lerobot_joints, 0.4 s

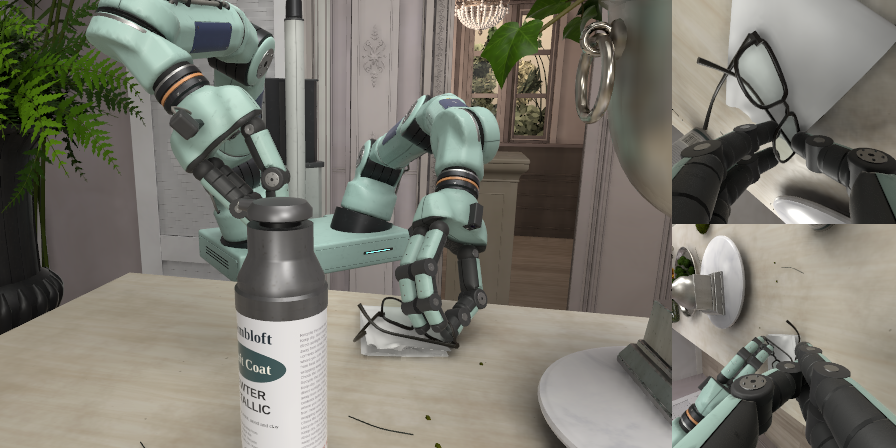R joints -10 46 -68 60 -80 -103 -64, 750 -404 164, 43 48 -76, -51 -57 -64, 0, tips 0 21 173, 15 21 191, -15 23 191. L joints -24 75 14 34 -33 53 -72, 833 -239 34, 41 -49 -77, 8 86 -50, 11, tips 0 19 176, 15 -13 177, -15 -15 177. Torso joints 426. Camera 1300 -670 294, -84 50 -22, 51 86 0
{"right_j1.pos": -9.6, "right_j2.pos": 46.2, "right_j3.pos": -68.0, "right_j4.pos": 59.8, "right_j5.pos": -79.5, "right_j6.pos": -103.1, "right_j7.pos": -64.2, "right_grip.pos": 0, "right_thumb_x.pos": 0.0, "right_thumb_y.pos": 21.0, "right_thumb_z.pos": 173.5, "right_index_x.pos": 15.2, "right_index_y.pos": 21.2, "right_index_z.pos": 191.0, "right_middle_x.pos": -15.2, "right_middle_y.pos": 22.5, "right_middle_z.pos": 191.1, "left_j1.pos": -23.9, "left_j2.pos": 74.9, "left_j3.pos": 14.3, "left_j4.pos": 33.9, "left_j5.pos": -32.7, "left_j6.pos": 53.0, "left_j7.pos": -72.0, "left_grip.pos": 7, "left_thumb_x.pos": 0.0, "left_thumb_y.pos": 19.1, "left_thumb_z.pos": 176.0, "left_index_x.pos": 15.2, "left_index_y.pos": -12.6, "left_index_z.pos": 177.1, "left_middle_x.pos": -15.2, "left_middle_y.pos": -15.4, "left_middle_z.pos": 177.5, "t1.pos": 426.1}

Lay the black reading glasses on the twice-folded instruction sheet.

{"right_j1.pos": -9.6, "right_j2.pos": 46.2, "right_j3.pos": -68.0, "right_j4.pos": 59.8, "right_j5.pos": -79.5, "right_j6.pos": -103.1, "right_j7.pos": -64.2, "right_grip.pos": 0, "right_thumb_x.pos": 0.0, "right_thumb_y.pos": 44.9, "right_thumb_z.pos": 152.5, "right_index_x.pos": 15.2, "right_index_y.pos": 14.9, "right_index_z.pos": 190.2, "right_middle_x.pos": -15.2, "right_middle_y.pos": 19.3, "right_middle_z.pos": 190.6, "left_j1.pos": -24.7, "left_j2.pos": 76.3, "left_j3.pos": 14.1, "left_j4.pos": 30.3, "left_j5.pos": -33.0, "left_j6.pos": 55.4, "left_j7.pos": -73.0, "left_grip.pos": 20, "left_thumb_x.pos": 0.0, "left_thumb_y.pos": 29.8, "left_thumb_z.pos": 177.1, "left_index_x.pos": 15.2, "left_index_y.pos": -26.1, "left_index_z.pos": 178.1, "left_middle_x.pos": -15.2, "left_middle_y.pos": -26.0, "left_middle_z.pos": 178.5, "t1.pos": 426.1}
